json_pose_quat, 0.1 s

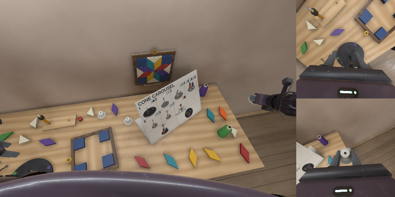R 567 -507 260, 67 -9 -74, -13 -99 0, 32. L 230 601 225, 11 -3 -99, -50 -87 -3, 58. Base. Camera 126 6 830, 57 5 -82, 8 -100 0
{"right": {"position": [0.567, -0.507, 0.260], "rotation": [0.024, 0.930, -0.062, 0.362], "gripper": 0.032}, "left": {"position": [0.230, 0.601, 0.225], "rotation": [0.001, -0.964, 0.260, -0.055], "gripper": 0.058}, "base": [0.000, 0.000, 0.000]}

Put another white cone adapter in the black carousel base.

{"right": {"position": [0.566, -0.507, 0.260], "gripper": 0.000}, "left": {"position": [0.279, 0.572, 0.227], "rotation": [0.000, -0.965, 0.246, -0.088]}}
